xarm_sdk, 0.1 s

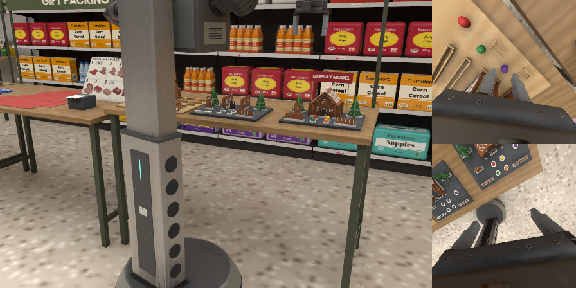R 422 -341 1248, 0 0 -100, 0 -100 0, 110. L 397 661 910, 0 0 -100, 71 71 0, 34. Base. Camera -990 -1055 1285, 73 61 -31, 64 -76 0
right.set_servo_cartesian([422.1, -341.4, 1247.8, 180.0, 0.0, -0.1])
right.set_gripper_position(850)
left.set_servo_cartesian([397.0, 660.6, 910.1, -179.9, -0.1, 135.2])
left.set_gripper_position(261)
base.move(0.0, 0.0, 0.0)

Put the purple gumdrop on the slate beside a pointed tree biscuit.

right.set_servo_cartesian([422.4, -341.5, 1247.7, 180.0, 0.0, 0.0])
left.set_servo_cartesian([397.6, 661.6, 894.9, -179.8, -0.1, 135.1])
